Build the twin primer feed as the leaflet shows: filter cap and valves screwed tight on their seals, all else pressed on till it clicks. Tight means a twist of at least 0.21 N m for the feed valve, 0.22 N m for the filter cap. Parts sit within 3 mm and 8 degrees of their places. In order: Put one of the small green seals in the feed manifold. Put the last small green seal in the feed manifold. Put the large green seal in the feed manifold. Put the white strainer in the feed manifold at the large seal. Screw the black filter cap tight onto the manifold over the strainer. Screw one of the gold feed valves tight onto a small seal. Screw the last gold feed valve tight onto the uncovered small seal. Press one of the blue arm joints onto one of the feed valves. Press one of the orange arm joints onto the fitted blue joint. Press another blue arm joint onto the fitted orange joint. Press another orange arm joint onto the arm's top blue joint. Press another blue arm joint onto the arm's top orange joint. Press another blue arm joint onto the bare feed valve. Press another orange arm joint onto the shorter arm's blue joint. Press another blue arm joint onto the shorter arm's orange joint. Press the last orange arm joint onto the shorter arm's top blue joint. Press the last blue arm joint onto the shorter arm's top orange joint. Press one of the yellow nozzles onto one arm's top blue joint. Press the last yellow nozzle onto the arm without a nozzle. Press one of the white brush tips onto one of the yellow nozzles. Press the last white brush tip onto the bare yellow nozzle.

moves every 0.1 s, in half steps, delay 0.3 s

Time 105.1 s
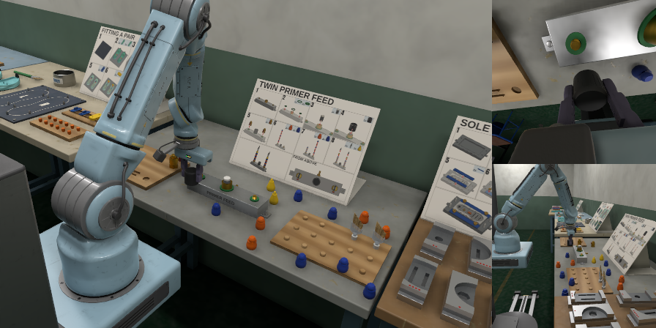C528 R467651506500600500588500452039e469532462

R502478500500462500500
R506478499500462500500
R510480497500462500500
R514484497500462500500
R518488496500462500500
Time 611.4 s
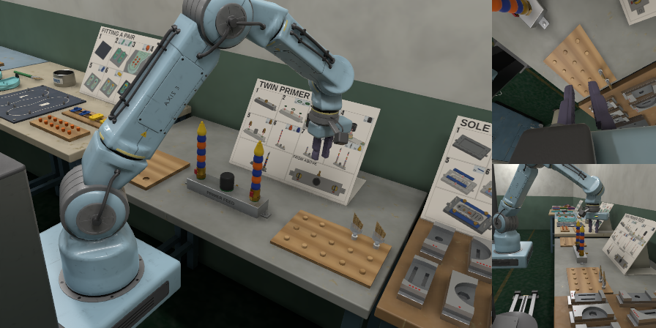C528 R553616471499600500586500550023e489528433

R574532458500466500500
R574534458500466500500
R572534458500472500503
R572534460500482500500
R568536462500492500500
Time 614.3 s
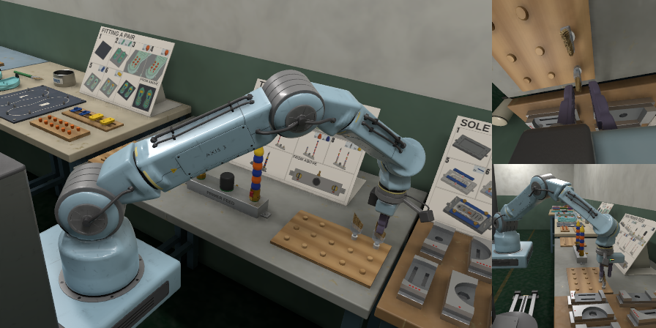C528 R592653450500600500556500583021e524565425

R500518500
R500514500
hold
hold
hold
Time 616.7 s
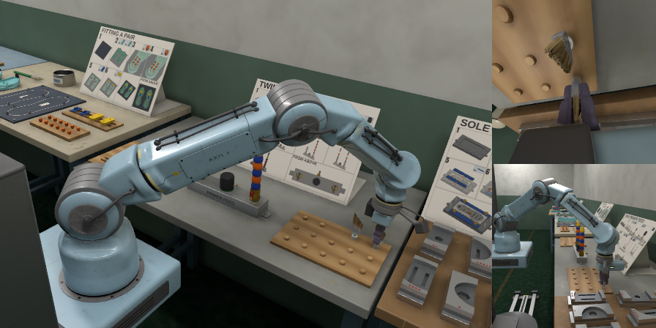C528 R592660451500600500556500583008e526568425

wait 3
R500492500
R500482500
R500474500
R500468500
R500458498
R500448498
R500440500
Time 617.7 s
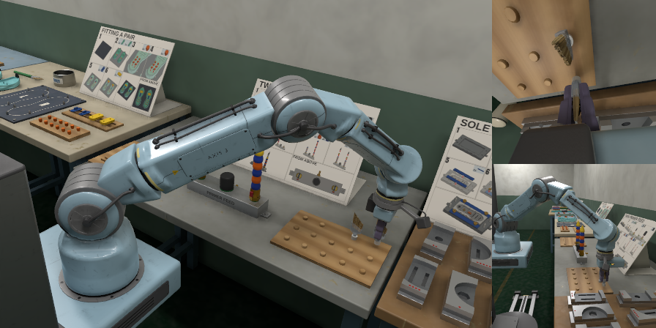C528 R592654451500600500556500583008e524565425

R502432500
R500422500
R496416502
R479420512500510502500
R462432523500522502500
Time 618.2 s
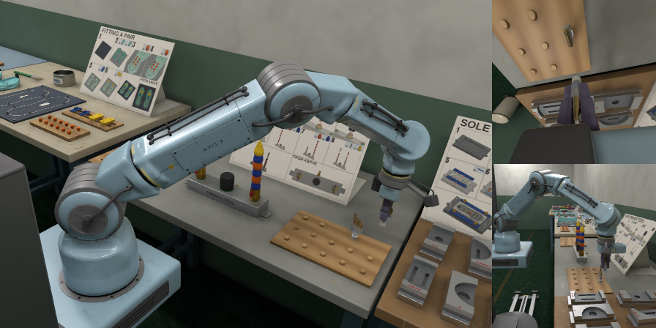C528 R592637451500600500556500583008e520557424

R445444531500530500500
R435454536500532500500
R430460540500534500500
R430462542500534500500
R432462540500534500500
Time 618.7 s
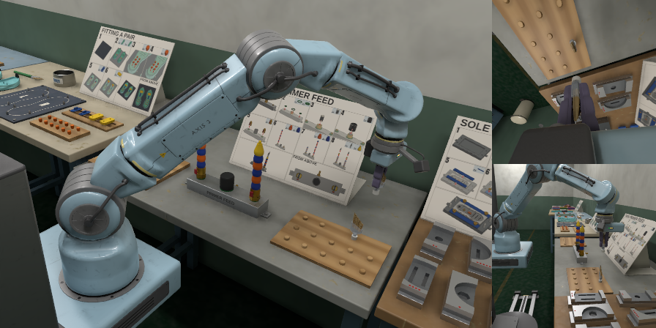C528 R581619457500600500571500570008e509544427

R432460540500534502500
R432462538500534502500
R430462540500534500500
R430460540500534500500
R430460542500534502500
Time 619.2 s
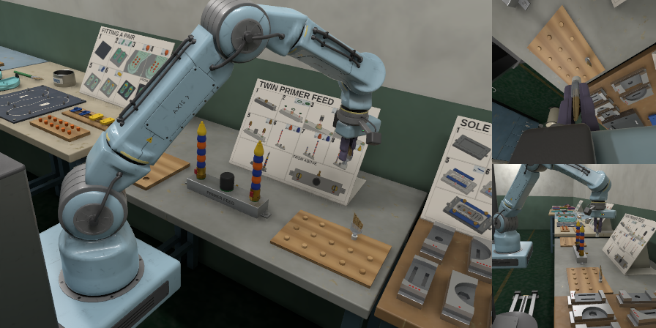C528 R564610467500600500588500547008e496533431

R430466542500534502500
R428472542498534500500
R426482542498534500500
R424492543500534500500
R424496543500534500500
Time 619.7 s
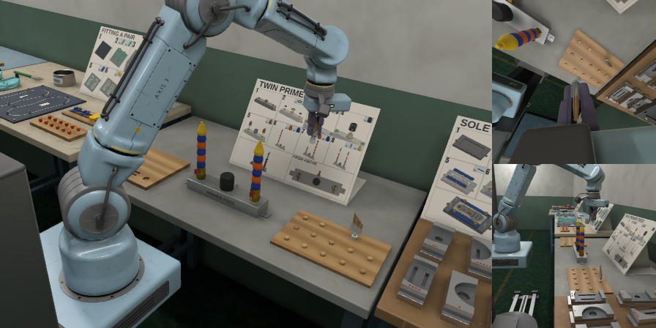C528 R544600478500600500599500516008e481524434

R424498543500534500500
R426500544500534502500
R426498546500534502500
R426500544500534500500
R424500543500534500500
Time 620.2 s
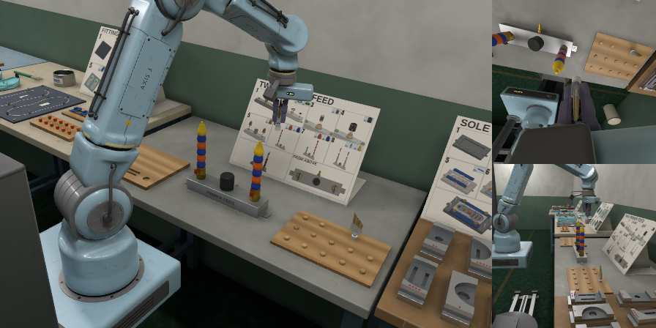C528 R523598490500600500599500483008e468519437

R422500543500534500500
R424502543500532500500
R424500543500524500500
R424498541502514500500
R428500540
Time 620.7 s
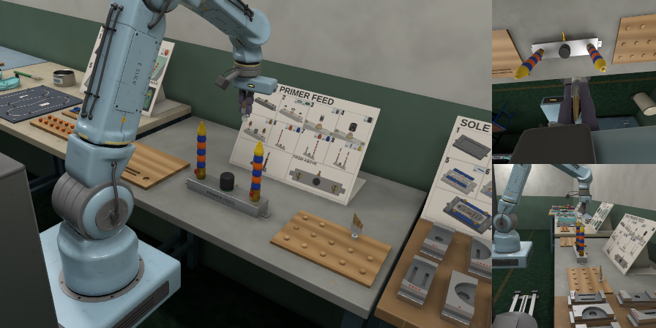C528 R501598502500600500587500450008e458517440

R436500536500502502500
R447502531
R454504526
R462508521
R472512518
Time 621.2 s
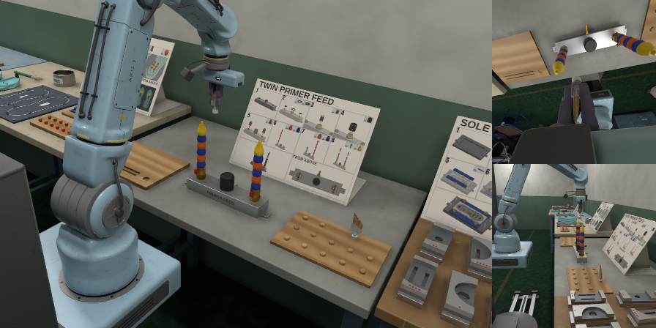C528 R484598512500600500583500444008e453517442

R487516509
R498516502
R500510500
hold
R500500500
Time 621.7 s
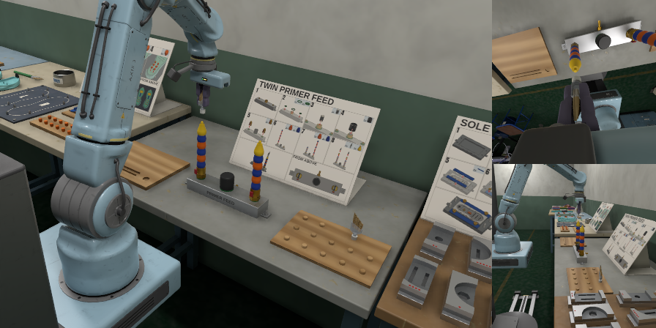C528 R476601516500600500583500444008e451518445

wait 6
R500502500
R500504500
R500506502
R500508502
R500510502
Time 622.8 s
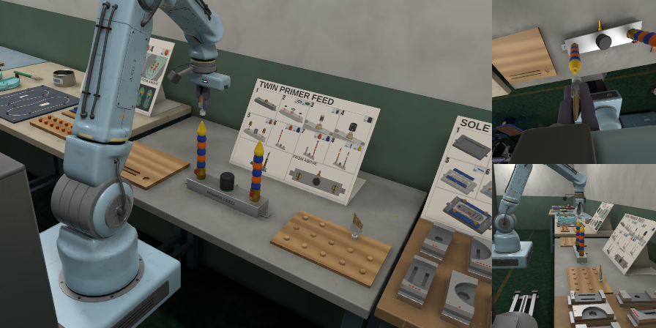C528 R476602516500600500583500444008e452518446

R500510500
R500510500
R500510500
R500508500
R500508500
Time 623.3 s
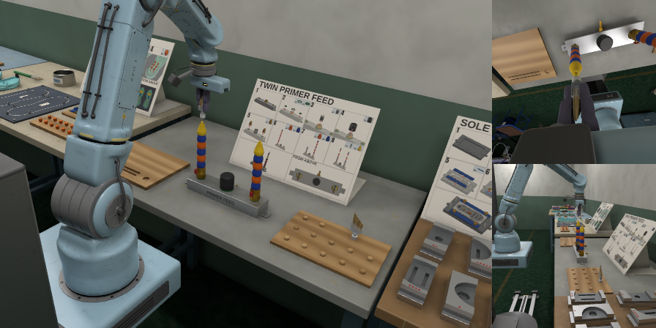C528 R476604516500600500583500444008e452518447

hold
hold
R500500500
hold
hold
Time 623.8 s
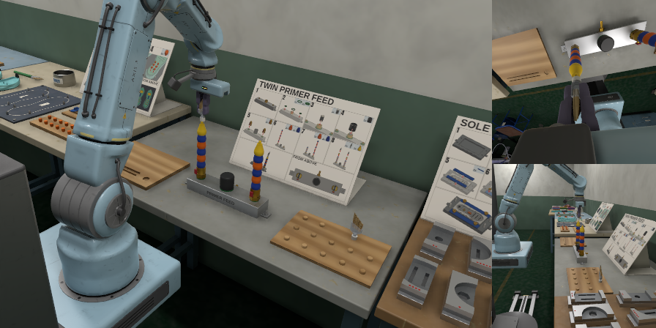C528 R476606516500600500583500444008e452519447

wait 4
R498502500
hold
R500504500
R500504500
hold
R500502500
R500504500
R500504500
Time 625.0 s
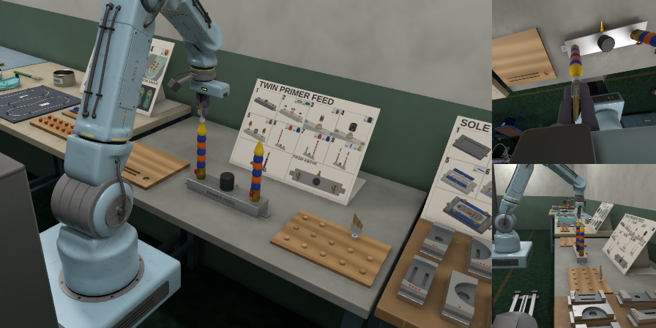C528 R476607516500600500583500444008e453519448

R500504500
R500506500
R500506500
R500506500
R500500500
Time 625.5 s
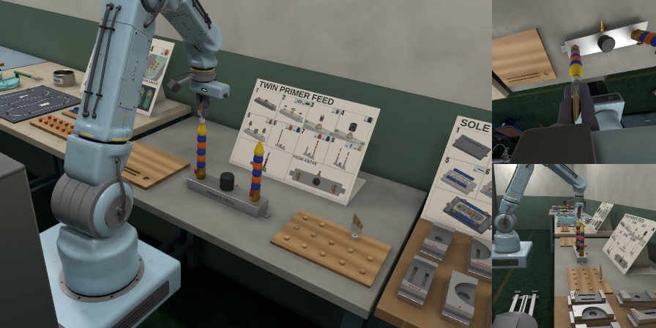C528 R476608516500600500583500444008e453519448

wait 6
R500500500
R500502500
R500504500
hold
R500506500
R500508500
R500508500
R500510500
hold
R500510500
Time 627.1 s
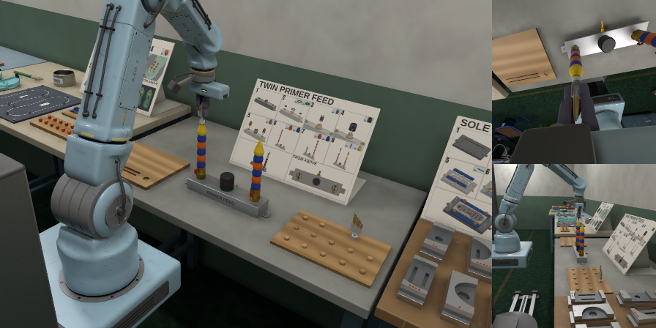C528 R476608516500600500583500444008e453519448

R500510500
R500510500
hold
R500510500
hold
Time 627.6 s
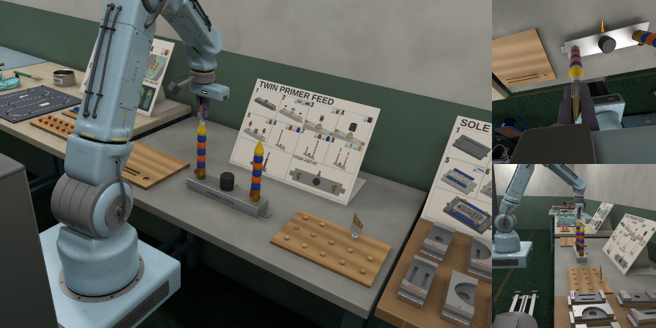C528 R476609516500600500583500444008e453519448

R500512498
hold
R498514500
R498516500
R500516500
R500518500
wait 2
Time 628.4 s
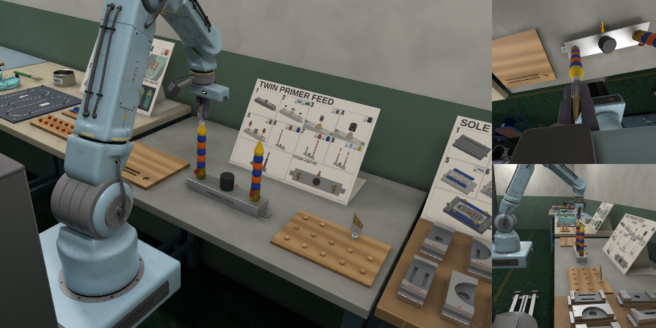C528 R476609516500600501583500444008e453519449

R500514498
R500510498
R500506498
R500502500
R500498500
R500496500
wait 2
R500496500
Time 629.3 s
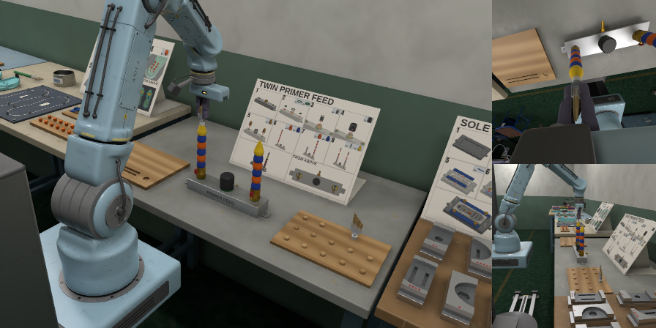C528 R476609516500600500583500444008e453519449

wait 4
R500500500
hold
hold
hold
R500500500500500500514
R500500500500500500513
hold
hold
R498500500
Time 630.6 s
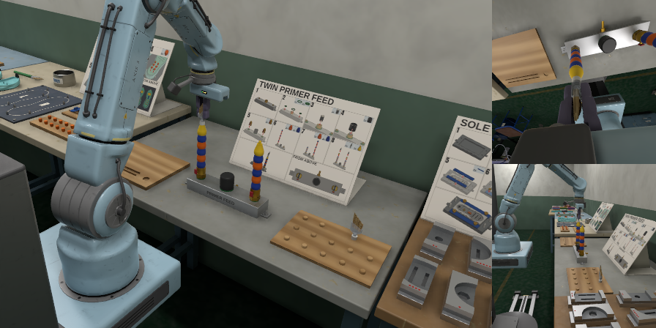C528 R476609516500600500583500444020e453519449

R496498502
R496496502
R498498502
hold
hold
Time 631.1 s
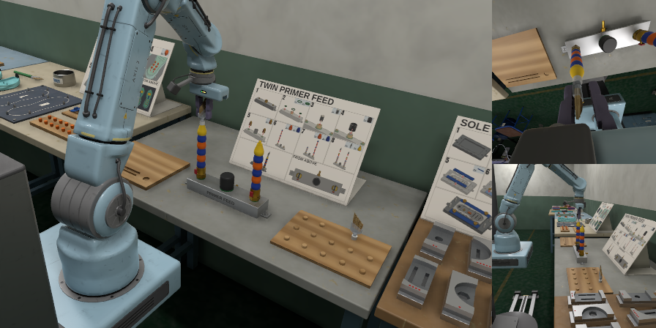C528 R475609517500600500583500444021e453519449

hold
R500488500
R500474500
R500460500
R500450498
R502436498
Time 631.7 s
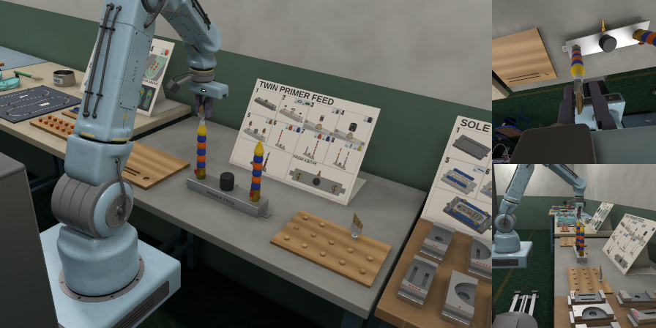C528 R475607517500600500583500444021e452519448

R509430495500498500500
R534450481500492500500
R561476465500484500500
R574498456500474500500
R574506454500466500500
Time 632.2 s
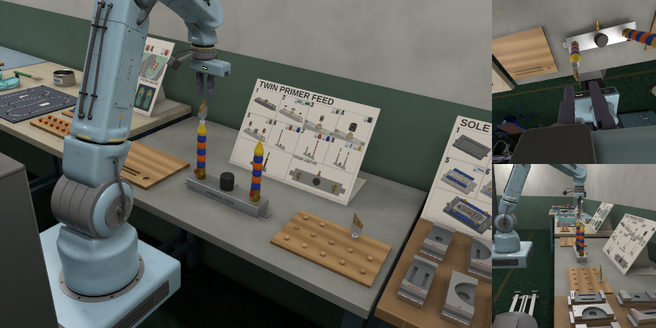C528 R478591515500600500585500447021e450516442

R576508455500464500500
R579510453500462500500
R579510453500462500500
R577510453500462498500
R579510453500462498500
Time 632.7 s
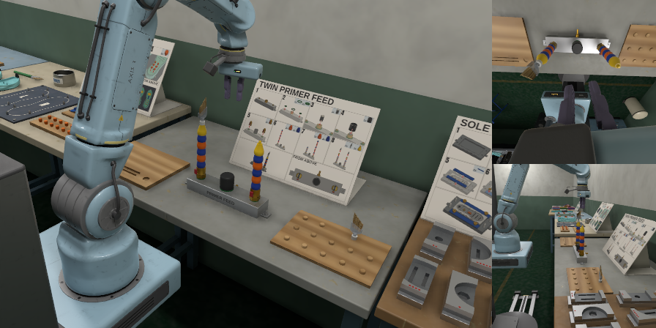C528 R499592503499600500597501475021e456516438

R579514453500464500500
R576524455500462500500
R574534456500462500500
R570542458500462498500
R570546458500462498500
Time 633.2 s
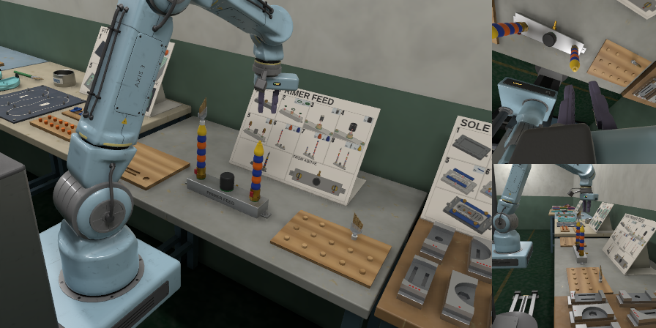C528 R519595491499600500600500506021e463518436

R568546460500462500500
R570546460500464500500
R570546458500464500500
R568544458500462498500
R570544460500462498500
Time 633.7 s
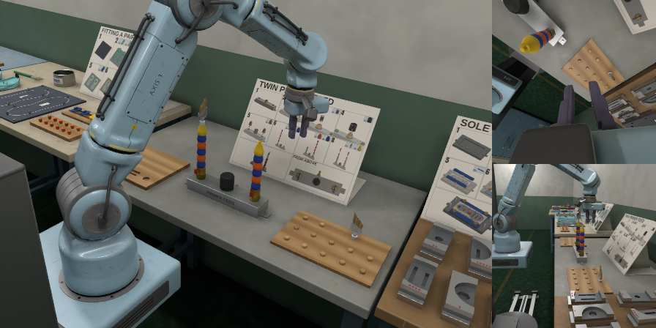C528 R540608479499600500590500544021e479524435

R570544462500462500500
R572546460500462500500
R572548460500464500500
R570546462500472500500
R568546462500480498500
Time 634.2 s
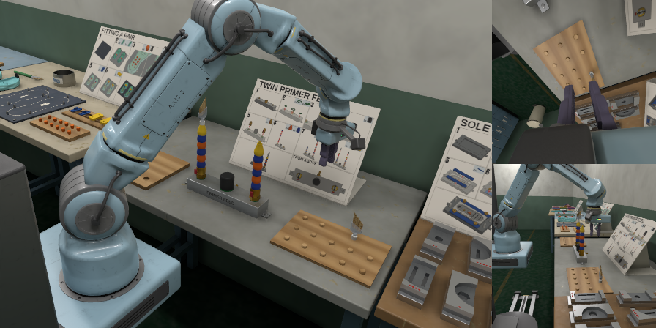C528 R559620468499600500568500574021e496533432

R564546464
R557548469
R540550481500500500500
R519548492
R506540497
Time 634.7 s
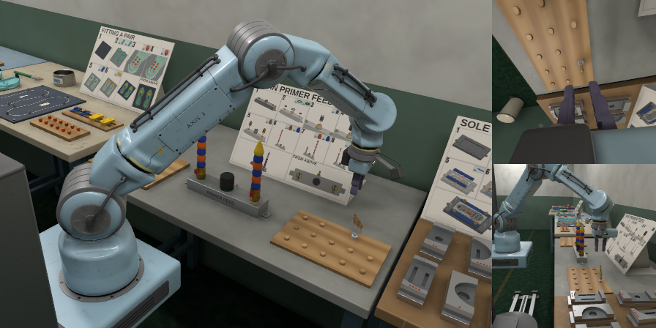C528 R577633459500600500556500583021e510546429

R500528498
R498514500
R500506502
hold
R500500500
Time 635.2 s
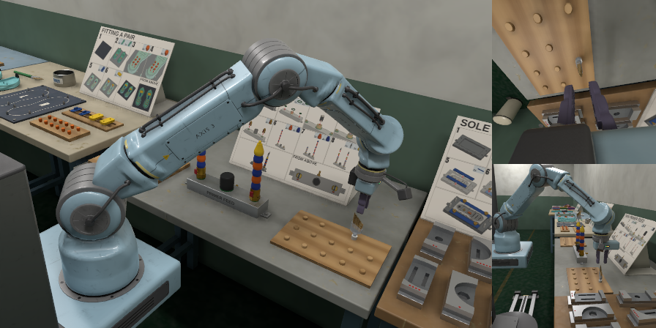C528 R580642457500600500556500583021e515551429

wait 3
R500504502
R500510502
R502516504
R502518504
R500524502
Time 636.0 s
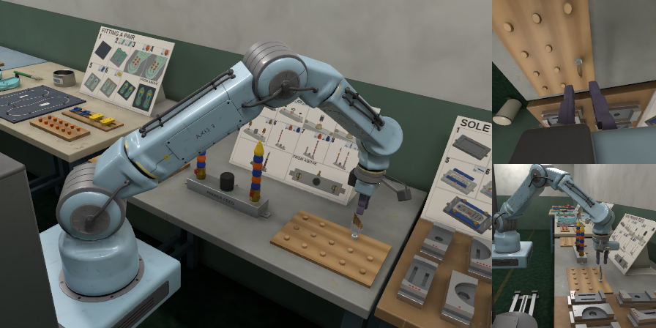C528 R580643458500600500556500583021e515552429

R500530500
R500532500
R500530502
R500528500
R500530500
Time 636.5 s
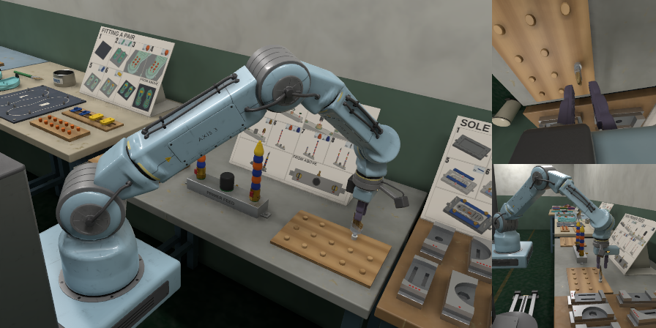C528 R580650458500600500556500583021e517555430

R500528500
R500522500
R500516500
R500512500
hold
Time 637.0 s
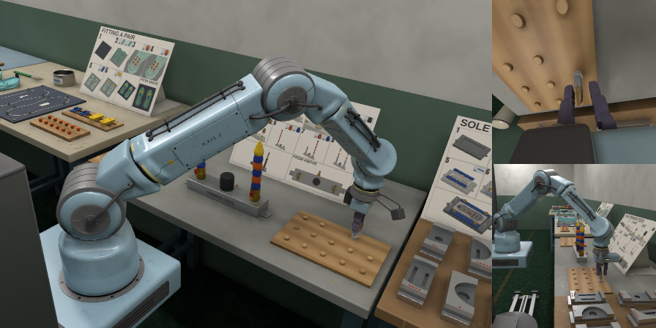C528 R580657458500600500556500583021e520559431

hold
hold
hold
hold
R502500500500500500497
R502500502500500500493
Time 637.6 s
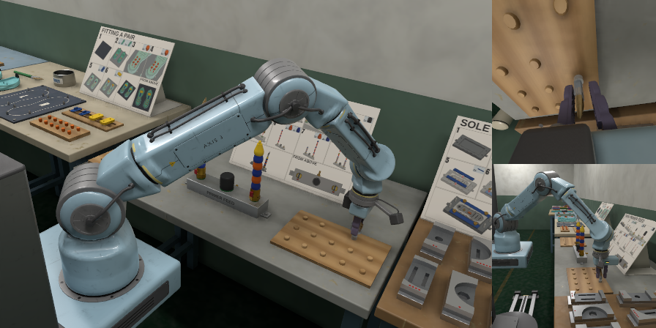C528 R580659458500600500556500583021e520560431

hold
R500500502
R502500502500500500497
hold
hold
R498500500500500500489
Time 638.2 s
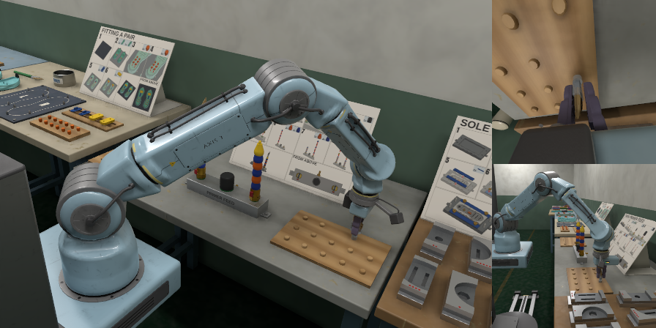C528 R580659459500600500556500583012e520560431

hold
R500500500
hold
hold
hold
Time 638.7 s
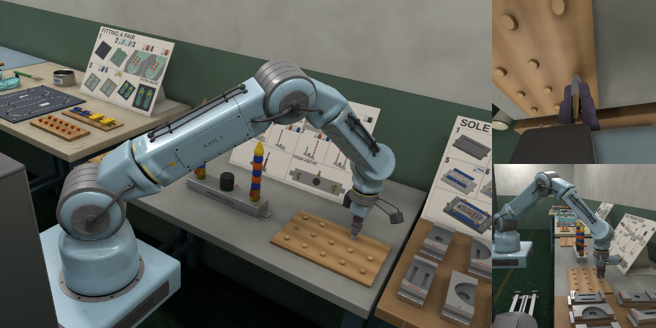C528 R580659459500600500556500583008e520560431

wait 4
R500494500
R500486500
R500478500
R502472500
R502464498
R502458498
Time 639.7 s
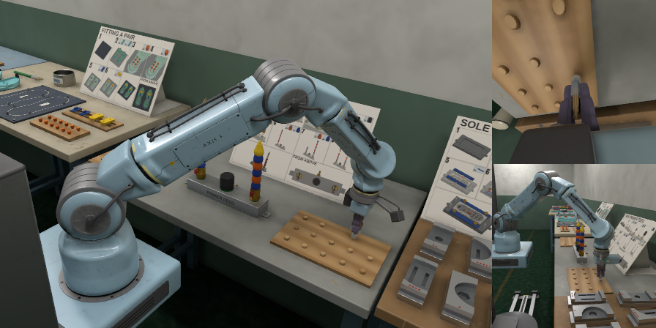C528 R580657459500600500556500583008e520559431

R502448498
R500444500500502500500
R500438500500514500500
R498440502500528502500
R491442505500536502500
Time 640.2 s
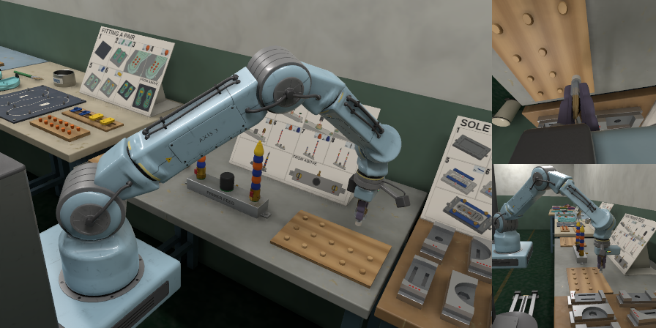C528 R581646459500600500556500583008e517554430

R481446508500538500500
R471450513500536500500
R462458517500536500500
R458462522500538500500
R456464522498538500500
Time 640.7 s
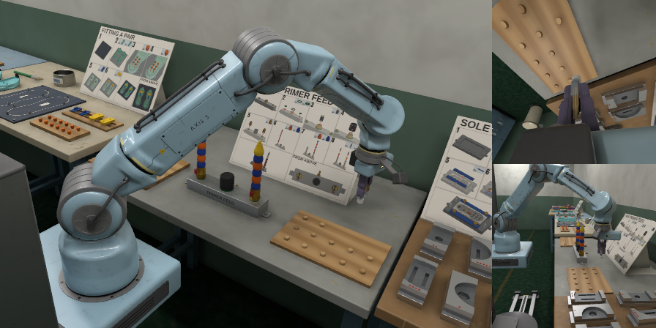C528 R577629460500600500579500561008e508544431

R456464524500536500500
R456464522500536500500
R456466522500536502500
R454466524500538502500
R454464524500538500500
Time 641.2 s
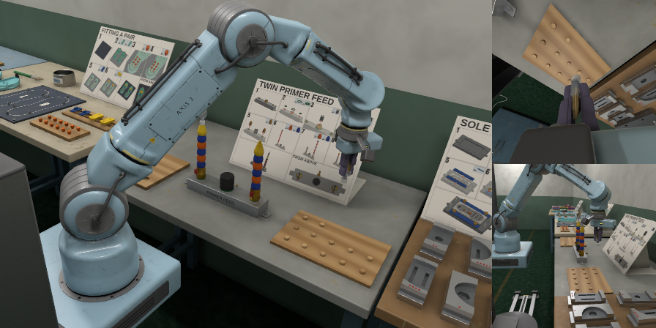C528 R565619466500600500595499530008e497535435

R456464522500536500500
R456466522500536500500
R456466522500538500500
R454464522500538502500
R456466522500536502500
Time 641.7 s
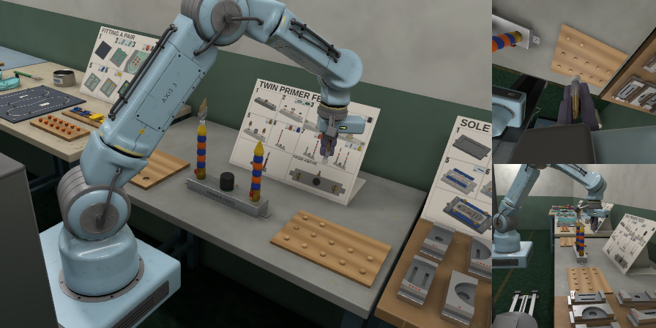C528 R554610472500600501600500499008e487529437

R454470524500536500500
R452476524498536500500
R450482526498536500500
R448488525500534500500
R446494525500524502500
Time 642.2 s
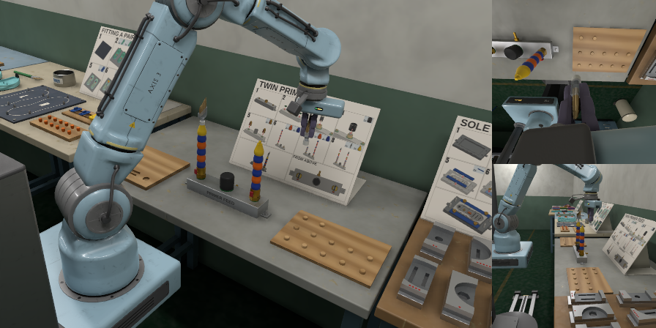C528 R541601478500600501593500463008e476523438

R446498525500510502500
R445502527
R446502525
R450504522
R460508519
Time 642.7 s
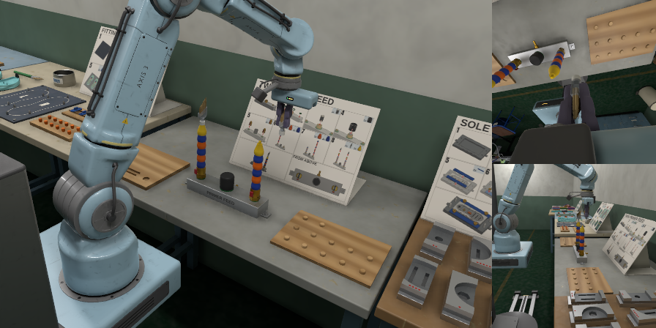C528 R526599485500600500583500444008e466519439

R473518512
R485524507
R496522502
R500518500
R500510500
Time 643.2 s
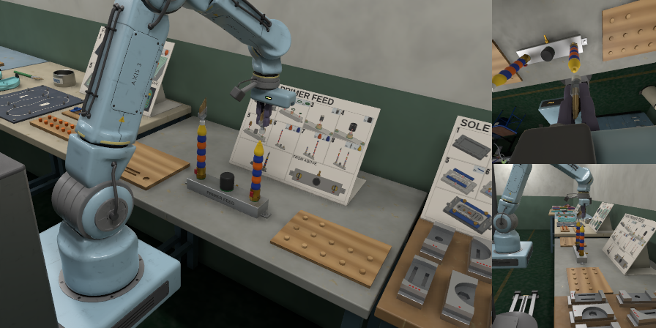C528 R516602489500600500583500445008e461518438

hold
hold
hold
hold
hold
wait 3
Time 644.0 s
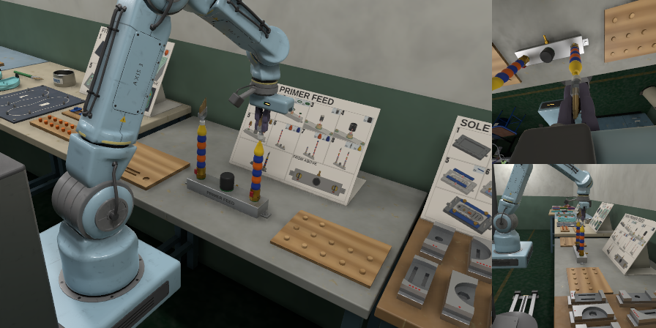C528 R515605489500600500583500445008e462518440

R500502500
hold
R500504500
R498504500
R498506500
R500506500
hold
R500504500
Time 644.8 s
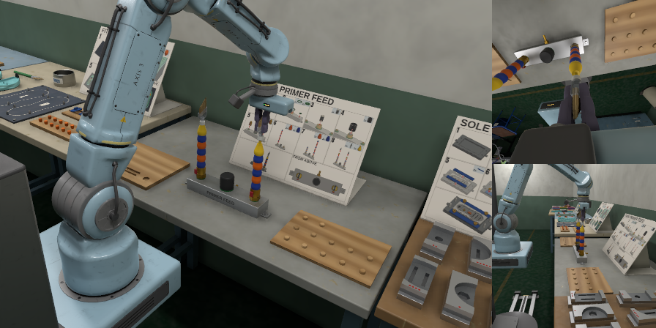C528 R515606489500600500583500445008e462518440

hold
R500504500
hold
R500504500
R500504500
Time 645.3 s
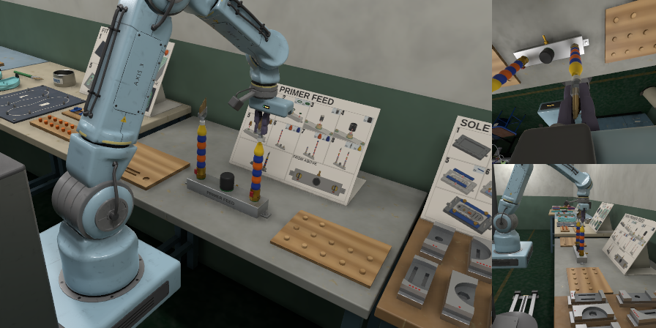C528 R515607489500600500583500445008e462518440

R500504500
R500504500
R500506500
R500506500
R500500500
hold
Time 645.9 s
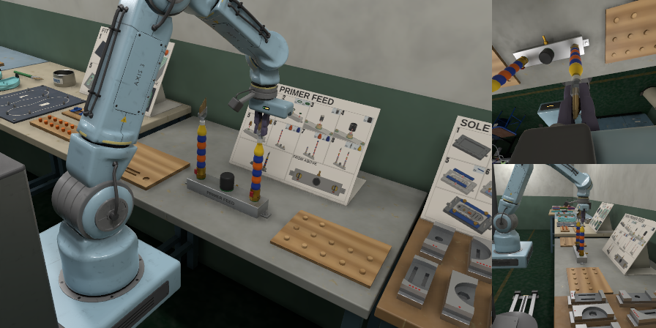C528 R515608489500600500583500445008e462519440

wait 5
R500500500
R500502500
hold
R500504500
R500506500
hold
R500508500
hold
R500508500
R500510500
hold
R500510500
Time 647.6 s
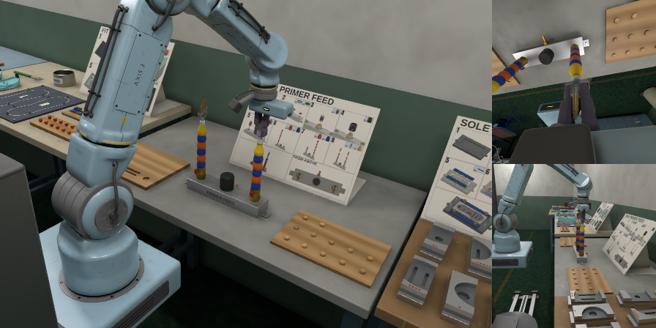C528 R515608489500600500583500445008e463519440

R500510500
R500510500
R500510500
R500510500500500500500
R500512500
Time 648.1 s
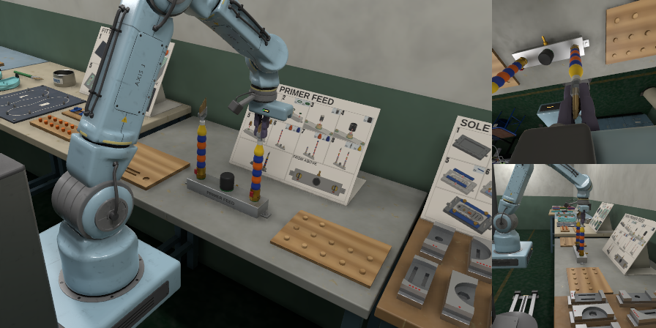C528 R515609489500600500583500445008e463519441

hold
R500514500
R500516500
hold
R500518500
hold
hold
R500514500
R500512500
R500508500
R500504500
R500500500
R498498500
R500496500
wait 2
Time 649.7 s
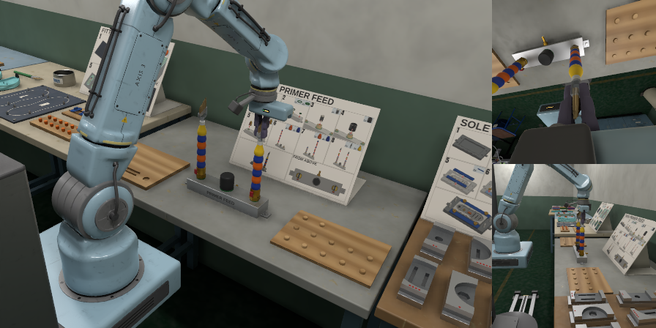C528 R515609490500600500583500445008e463519441

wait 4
R500500500
hold
hold
hold
R500500500500500500516
hold
hold
